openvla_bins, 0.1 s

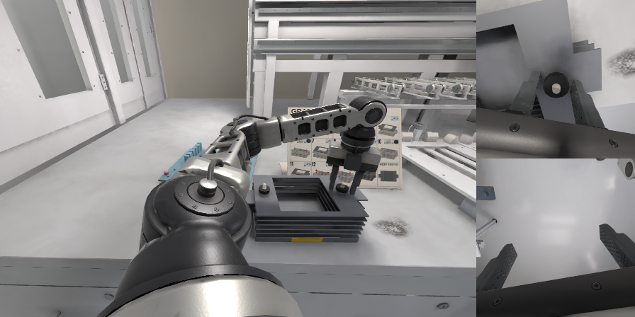R 244 491 -423, 0 88 47, -23 -45 86, 110. L 288 79 533, 0 88 47, 91 19 -37, 42. Base. Head 77 28. Camera 1260, 0 -88 -47

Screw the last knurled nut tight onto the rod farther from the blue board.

128 128 128 128 128 128 255 128 128 128 127 109 118 104 128 128 128 128 128
